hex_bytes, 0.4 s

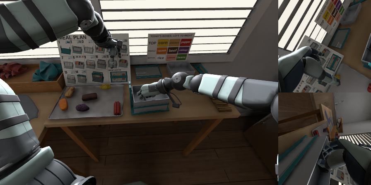R 26 429 385, -21 88 44, -98 -16 -15, 15, tips 13 25 104, 20 54 105, 5 51 105, -8 34 53. L -106 284 479, -1 100 -1, -26 -1 -97, 56, tips 12 8 104, 12 -86 105, 5 -37 62, -8 -34 55. Base. Head 21 46. Camera 514, 0 72 69, 100 0 0

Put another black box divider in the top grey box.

6BC878581800800800D778008137FB80080080080080080080080080D8008008008008008004DE800800800800800800800800800800800800800800800800800
